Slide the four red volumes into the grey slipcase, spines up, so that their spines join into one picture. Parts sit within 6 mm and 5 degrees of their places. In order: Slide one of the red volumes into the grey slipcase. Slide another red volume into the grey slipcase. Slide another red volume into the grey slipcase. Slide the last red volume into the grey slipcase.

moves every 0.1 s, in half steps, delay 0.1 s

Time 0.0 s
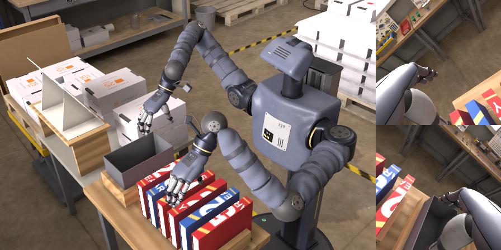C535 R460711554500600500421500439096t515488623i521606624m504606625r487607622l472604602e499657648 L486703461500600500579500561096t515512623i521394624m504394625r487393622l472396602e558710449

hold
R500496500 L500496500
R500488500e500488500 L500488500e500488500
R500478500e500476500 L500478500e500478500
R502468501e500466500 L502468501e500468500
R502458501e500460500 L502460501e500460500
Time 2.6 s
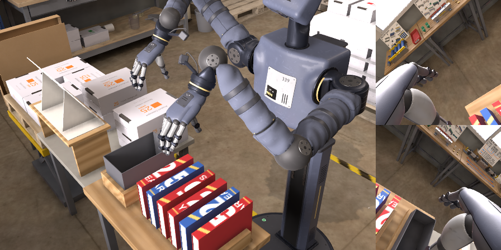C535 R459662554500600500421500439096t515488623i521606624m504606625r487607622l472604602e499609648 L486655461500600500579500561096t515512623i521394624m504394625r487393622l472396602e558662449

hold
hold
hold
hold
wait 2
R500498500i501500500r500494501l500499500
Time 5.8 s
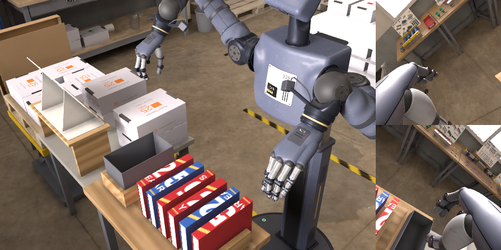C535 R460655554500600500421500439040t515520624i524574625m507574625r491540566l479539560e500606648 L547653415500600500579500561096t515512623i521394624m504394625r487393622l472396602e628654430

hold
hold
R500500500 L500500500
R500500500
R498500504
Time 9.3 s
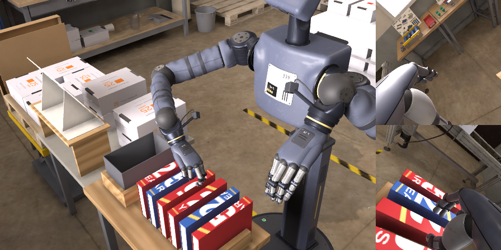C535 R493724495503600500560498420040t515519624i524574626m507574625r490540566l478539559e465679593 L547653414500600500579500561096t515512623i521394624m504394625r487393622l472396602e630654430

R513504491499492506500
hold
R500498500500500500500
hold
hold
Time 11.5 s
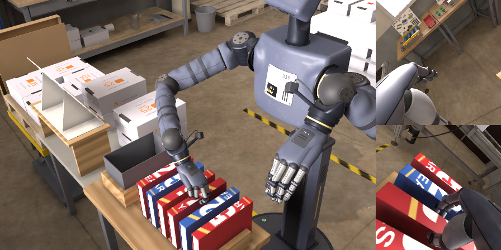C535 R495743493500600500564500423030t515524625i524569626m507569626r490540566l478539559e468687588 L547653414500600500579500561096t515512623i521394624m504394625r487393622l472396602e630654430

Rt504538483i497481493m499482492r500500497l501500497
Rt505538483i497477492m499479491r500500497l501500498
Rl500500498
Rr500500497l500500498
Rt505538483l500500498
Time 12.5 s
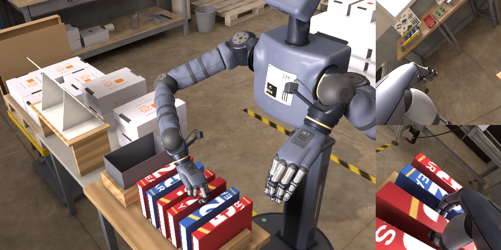C535 R495741494500600501564500423028t515526624i523569625m506569625r490541558l478541553e467685588 L547653414500600500579500561096t515512623i521394624m504394625r487393622l472396602e630654430

R503382499t504538483i498478493m500480492r500501499l500501499
R504378497e486444493
R501380498e488440492
R500384500t504536485i497480494m499480492r500501499e490444493
R496388509t504535486i497481494m498481492e491446500
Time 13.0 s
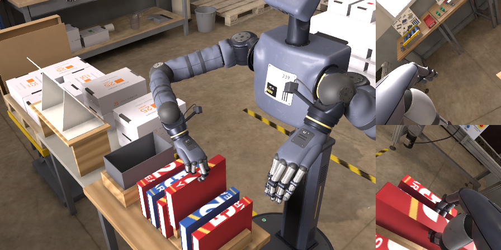C535 R495713493500600500564500423028t514526624i525568625m507569625r490542557l478542551e464672588 L547653414500600500579500561096t515512623i521394624m504394625r487393622l472396602e630653430

R487398522500506500500t504533487m498482492e492452516
R469428540500526500500t504532487i497482494r499501500e491462549
R456464556500548500500t504531488m500483493e493474577
R454486560500564500500i498483494e497482590
R458490553500574500500e503480580 L500496504
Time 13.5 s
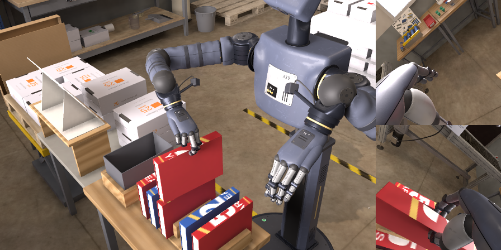C535 R489693501500600500548500412028t514526624i524569625m506569625r490543556l478542551e462662597 L547654413500600500579500561096t515512623i521394624m504394625r487393622l472396602e630654430

R463496546500576500500e505482570
R465494543500576500500e507484557
R466494546502578501500e508486547 Le498504499
R465492547502578501500t504533487i497483495e507488535
R463494546500578500500e504490522
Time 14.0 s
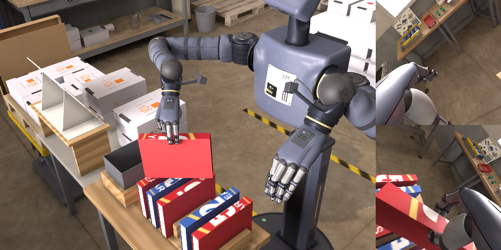C535 R477693514500600500479500402028t515526624i525568625m507569625r489543556l478542551e463658615 L547653414500600500579500561096t515512623i521394624m504394625r487393622l472396602e630654430

R461496546500578500500e503490513 Le502496501
R461494546502578501500e500488500
R462492544502578501500e497490492
R463494546502578501500e496494489
R463496546502578501500e496494485
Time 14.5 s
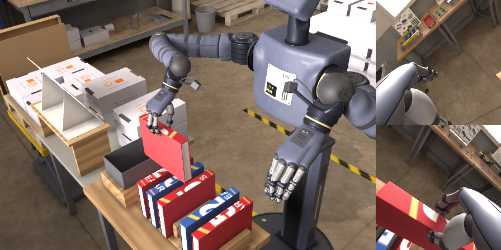C535 R466693526500600499419500442028t515526624i524569625m507569625r489543556l478542551e464656619 L547653414500600500579500561096t515512623i521394624m504394625r487393622l472396602e630653430

R463496546502578501500e495494479
R461494546502578501500t505532488e496484482
R462494544503578499500e497460483
R466496546503578499500e501442480
R466492546503578499500e504434484
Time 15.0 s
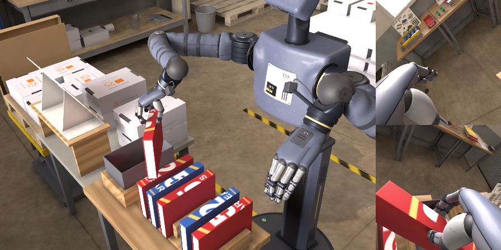C535 R455694539500600499401500511028t516526624i524569625m507569625r489543556l478542551e463652615 L547653414500600500579500561096t515512623i521394624m504394625r487393622l472396602e630653430

R465494547502576501500e507436486
R463504551502572501500e509446491
R463512551502564501500e509458496
R468516542502542501500e506472501
R476518530500520500500t502532487e505484507
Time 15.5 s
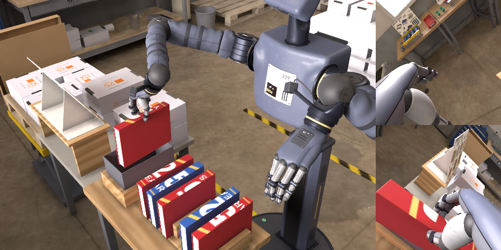C535 R445696552500600500430500571028t517526624i524569625m507568625r489543556l478542551e465637613 L547653414500600500579500561096t515512623i521394624m504394625r487393622l472396602e630654430

R489510517e504490506
Re502496501
hold
hold
hold
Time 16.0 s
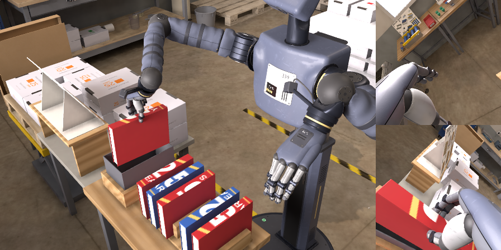C535 R441700556500600500436500577028t516526624i524569625m507568625r489543556l478542551e465636614 L547653414500600500579500561096t515512623i521394624m504394625r487393622l472396602e630654430

hold
hold
R504490502
hold
Rt502533487i498482494
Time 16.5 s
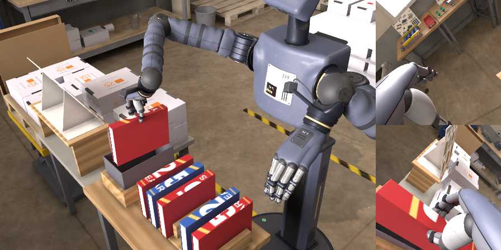C535 R441699556500600500436500577028t516526624i524569625m507568625r489543556l478542551e465636614 L547653414500600500579500561096t515512623i521394624m504394625r487393622l472396602e630654430

hold
hold
R502508501496500504500
R501522503493500510500
R502524505493498510500
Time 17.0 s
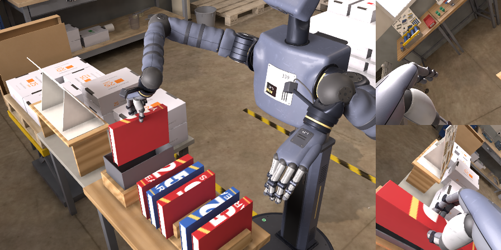C535 R441700556499600498436500577028t515526624i524568625m507568625r489543556l478542551e465636615 L547653414500600500579500561096t515512623i521394624m504394625r487393622l472396602e630654430

R505514507
R515508510502500496500
R522502513507500490500
R516500508512500486500
R504500500514500485500
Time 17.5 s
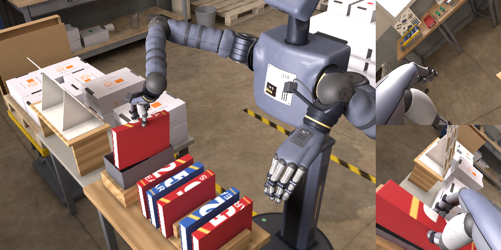C535 R444706558498600498436501577028t515526624i524568625m507568625r489543556l478542551e465639617 L547653414500600500579500561096t515512623i521394624m504394625r487393622l472396602e630654430

R497504496512500486500e495496470
R496510494509500487500e496498473
R492516489503500495500e496504478
R489522486496500503500e496512485
R494538486490500506500e496520494
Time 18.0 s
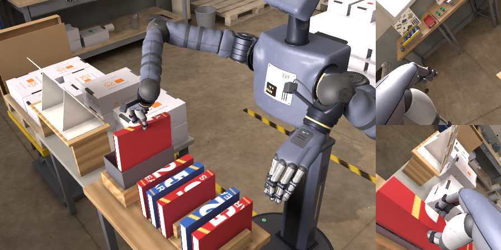C535 R443710557509599506436501577028t515526624i524568625m507569626r489543556l478542551e464640611 L547653414500600500579500561096t515512623i521394624m504394625r487393622l472396602e631653430

R503554490487500507500e496526500
R505562494487500507500e495528502
R508564497489500504500e496530500
R508562497493500501500e496530494
R504556497e496528489
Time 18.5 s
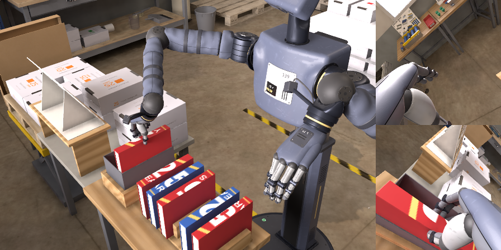C535 R442727554504600497436505577028t515525624i524568625m507568625r489543556l478542551e463647610 L547653414500600500579500561096t515512623i521394624m504394625r487393622l472396602e631653430

R502542496497500501500e497520487
R504530497e498516490
R504522497499500502500e499514488
R504516497e499510488
R504506497500500500500
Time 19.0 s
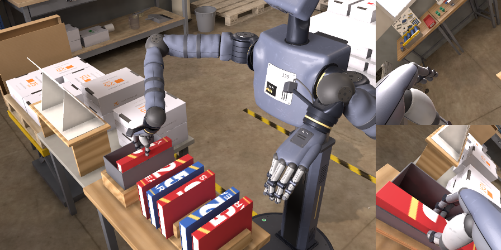C535 R442740554503600497436504577028t515525624i524568625m507568625r489543556l478542551e462653606 L547653414500600500579500561096t515512623i521394624m504394625r487393622l472396602e630654430

hold
hold
hold
R505500498t501526491i498487496m499487495
Rt500509498i499495499m500496499
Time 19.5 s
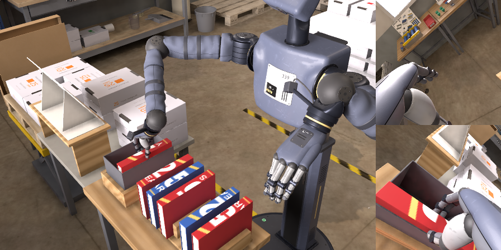C535 R442742554502600498436503577028t515525624i524568625m507568625r489543556l478542551e462654605 L547653414500600500579500561096t515512623i521394624m504394625r487393622l472396602e630654430

Rt500499500i500501500m500501500
Rt500498500i500502500m500502500
R504500500t500497500i500502500m500502500
Rt500496500i500503500m500503500
Rt500494500i500504500m500504500r500498503l501498502
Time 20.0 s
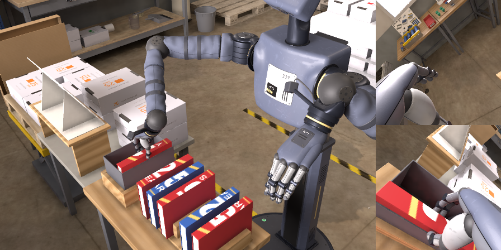C535 R443742554502600497436504577035t515523624i524573626m507572625r489543556l478542551e462654605 L547653414500600500579500561096t515512623i521394624m504394625r487393622l472396602e630654430

R502498501t500496500i500504500m499504500r500499503l500499503
R502480501504500502500t500498500i500501500m499501500r500498507l501498505
R504458497506500505500i500498500m500499500r500500504l500499503
R520446479t500501500m500498500r500500504l500500502
R537444458r500500502l500500502
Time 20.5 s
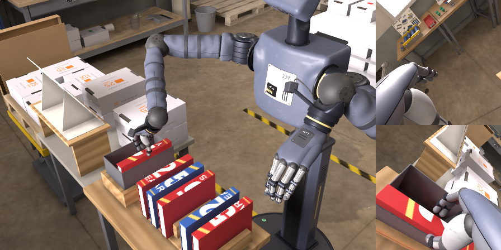C535 R444736553500600500436501577042t515519624i524575626m506575625r490541562l478540556e462652605 L547653414500600500579500561096t515512623i521394624m504394625r487393622l472396602e630654430

R555462440r500500502e500482442
R563486429r500500502e502494425
R566502426l501500502e506506413
R565510429r500499501
R551524443500502500500
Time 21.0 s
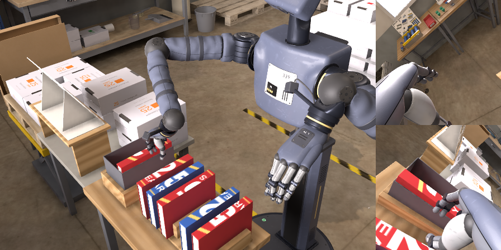C535 R460730536500600500436500577040t515519624i524574626m506574625r490541565l479540559e462649590 L547653414500600500579500561096t515512623i521394624m504394625r487393622l472396602e631653430

R538538461
R519538480l500499500
R507536495
R502534501
R499528502
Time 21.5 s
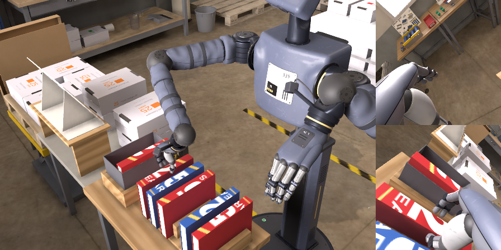C535 R467739528500600500437500577040t515519624i524574626m506574625r490540566l479539559e465656577 L547653414500600500579500561096t515512623i521394624m504394625r487393622l472396602e631653430

R497516501
R500504500
hold
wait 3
R498500499
hold
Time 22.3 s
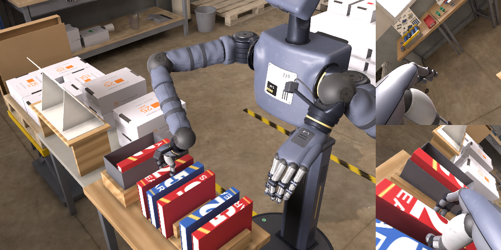C535 R466742529500600500437500577040t515519624i524574626m506574625r490540566l479539559e465658577 L547653414500600500579500561096t515512623i521394624m504394625r487393622l472396602e631653430

hold
hold
R499506502t500508500i500491500m500491500
R501510503t500504500i500497500m500498500
R501506503t501516496i499492498m500493497r500500498l500501499
Rt503529490i498487496m499488495r500500497l501500497
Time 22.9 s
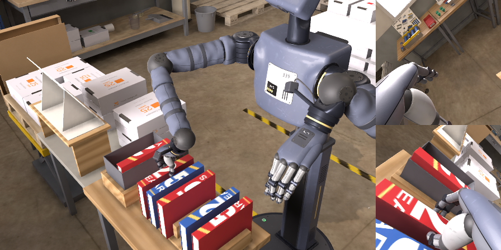C535 R466743529500600500437500577032t515523624i524570626m506570626r490540566l479539559e465659577 L547653414500600500579500561096t515512623i521394624m504394625r487393622l472396602e631653430

Rt504537484i497480493m499482492l501501497
Rr500500497
Rt504537484i498477493m500479492r500500497l501501498
Rl500500498
Rm499479492r500501497l500500498
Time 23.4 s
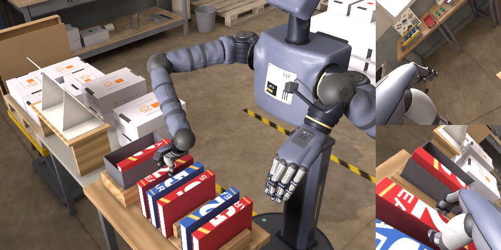C535 R466743529500600500436500577028t515527623i523570625m506570624r490540561l479540556e465659577 L547653414500600500579500561096t515512623i521394624m504394625r487393622l472396602e631653430

R500498500t504538483l500500498
R500486500e500484500 Le502500501
R500466500r500501498l500501498
R499434497
R501408498t503537483i497480493m499481492r500501498
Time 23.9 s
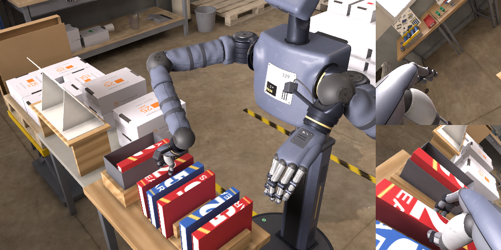C535 R466741529500600500436500577028t516526624i525569625m506569625r490541558l479540553e465657577 L547653414500600500579500561096t515512623i521394624m504394625r487393622l472396602e631653430

R501384498t503536484m500482492l500501499e501436516
R503378499e509408509
R501380498t503535486i497481494m500482493r500501499e518392505
R499384497
R496392504m498483493
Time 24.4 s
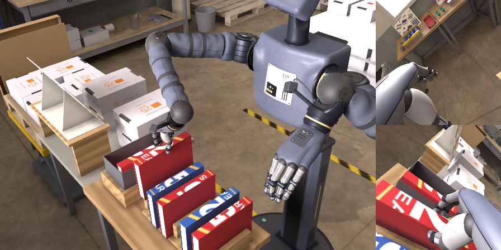C535 R466713528500600500436500577028t515526624i525569625m507569625r490542556l478542551e466637581 L547653414500600500579500561096t515512623i521394624m504394625r487393622l472396602e631653430

R491402513500496500500t504534486i497482494
R483430525500480500500
R478460531500460500500t504533487
R478480531500442500500
R479488528499430502500t504535486i498481494e501498583
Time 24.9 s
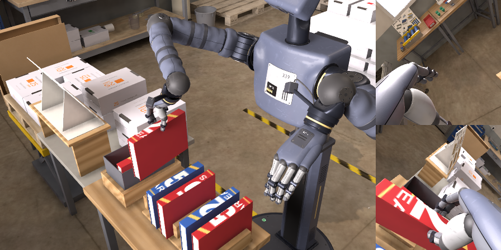C535 R462693532501600500425501567028t515526624i523569625m506569625r490543556l478542551e467627592 L547653414500600500579500561096t515512623i521394624m504394625r487393622l472396602e631653430

R483492525499424502500e503504591
R483494525500424500500e505512597
R482494522500424500500e510520601
R482494522499424502500e518530603
R483494525499424502500e523536606
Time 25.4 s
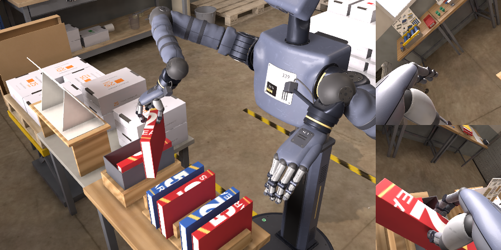C535 R456693539501600500400501503028t515526624i523569625m506569625r490543556l478542551e468629617 L547653414500600500579500561096t515512623i521394624m504394625r487393622l472396602e631653430

R483492525500424500500e528540601
R483494525498424499500e533542590
R482494522497424501500e534542580
R482492522497424501500e531538563
R482492522498424499500e526530547
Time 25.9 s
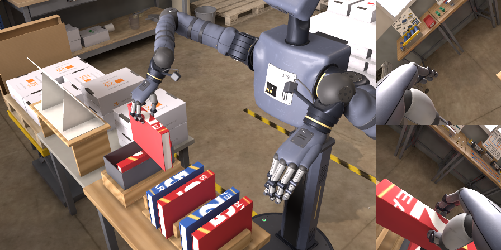C535 R451693546500600501423501436028t515526624i523569625m506569625r490543556l478542551e475640642 L547653414500600500579500561096t515512623i521394624m504394625r487393622l472396602e631653430

R482494522498426499500e517524529
R482492522498426499500t503534486e508516515
R482494522500426500500e498508499
R482494522499424502500e489502486
R482494522499424502500e483498476
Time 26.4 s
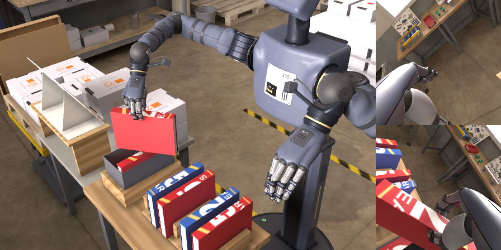C535 R445694552500600501482501402028t515526624i523569625m506569625r490543556l478542551e478646649 L547653414500600500579500561096t515512623i521394624m504394625r487393622l472396602e631653430

R482494522500424500500e477494466
R482494522498424499500e472494457
R481492524498428499500e472492453
R479492528500444500500e478496460
R478494529502464501500e487498473
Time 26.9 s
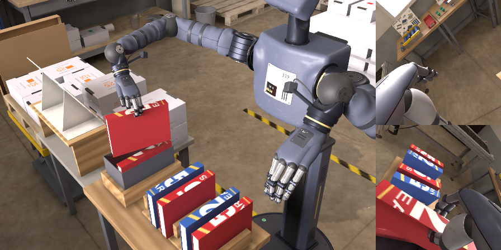C535 R439694558500600499550499413028t515526624i523569625m506569625r490543556l478542551e472645640 L547653414500600500579500561096t515512623i521394624m504394625r487393622l472396602e631653430

R487494521502482501500e494496486
Re496496494
R503490499500500500500
hold
R503494499
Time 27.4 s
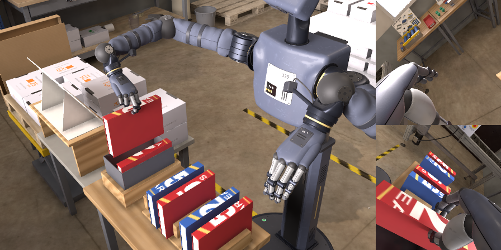C535 R436694562500600500564500423028t515526624i523569625m506569625r490543556l478542551e471645636 L547653414500600500579500561096t515512623i521394624m504394625r487393622l472396602e631653430

R500512500499500502500
R496534503498502504500
R496540503496502504500
R502532501495500506500
R506520501
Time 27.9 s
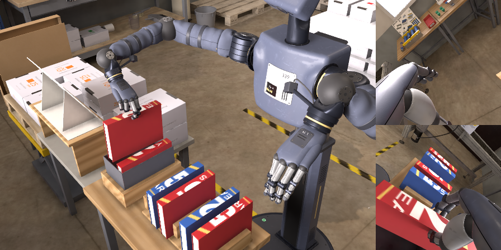C535 R435701562498600498563500422028t515526624i523569625m506569625r490543556l478542551e471648637 L547653414500600500579500561096t515512623i521394624m504394625r487393622l472396602e631653430

R509512504498500504500
R515506510501500498500
R522504513506500492500
R518502509512500486500
R506502501513500484500e486492470
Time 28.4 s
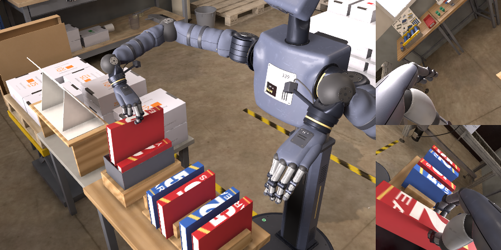C535 R437706564499600499563500423028t515526624i523569625m506569625r490543556l478542551e472650639 L547653414500600500579500561096t515512623i521394624m504394625r487393622l472396602e631653430

R498504495513500484500e481492462
R495508493511500487500e484498465
R493514487e488502471
R491522487497500501500e493508483
R496536487489500508500e496516498
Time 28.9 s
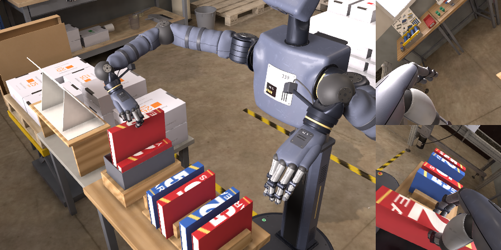C535 R437710563510599508563500422028t514526624i523568625m506569625r490543556l478542551e468650631 L547653414500600500579500561096t515512623i521394624m504394625r487393622l472396602e630654430

R500554491484500510500e502522510
R506564496485500508500e502524510
R509564500488500505500e504526511
R508558497e500524500
R506550496e497520492
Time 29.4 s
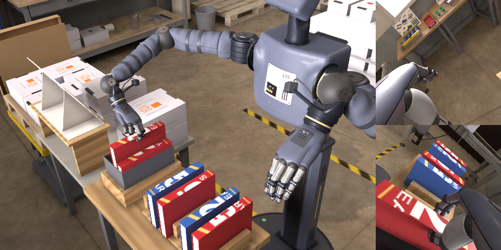C535 R437727561504600497563495423028t515526624i523569625m506569625r490543556l478542551e468656632 L547653414500600500579500561096t515512623i521394624m504394625r487393622l472396602e630653430

R504536496499500502500e497512492
R504524496501500503500
R504508497i498482494m500484494
R504498497
hold
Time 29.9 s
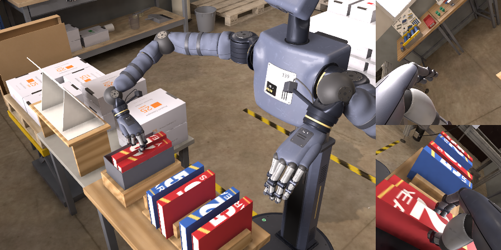C535 R437738561503600497563496423028t515526624i523568625m506569625r490543556l478542551e467659630 L547653414500600500579500561096t515512623i521394624m504394625r487393622l472396602e631653430

Rt503533487i498483495m499485494
R504498497t502527490i498486496m499488495
Rt500511498i499495499m500495499
Rt500499500i500501500m500501500
R503500499500500500500t500499500i500502500m500502500
Rt500499499i500504500m500504500
